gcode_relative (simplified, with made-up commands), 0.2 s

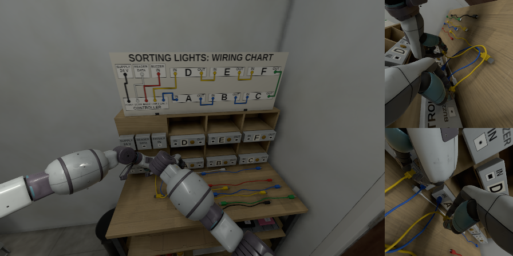R 751 53 80, 11 -44 -89, 99 1 11, 2, tips 22 42 153, 24 72 155, 9 56 78. L 780 217 61, 47 4 -88, -13 99 -2, 1, tips 23 -43 153, 24 -73 155, 9 -56 78. Base. Head 0 29. Camera 156 0 695, 88 0 -48, 0 -100 0

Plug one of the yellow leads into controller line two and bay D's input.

T1 G91 G1 X0.0 Y0.0 Z0.0 A0.0 B0.0 C0.0 S0.0
T2 G91 G1 X1.4 Y0.0 Z-0.1 A0.0 B0.0 C0.0 S0.0
T2 M100 (thumb) 0.5 -1.5 -1.0
T2 M100 (index) 0.4 1.7 -0.6
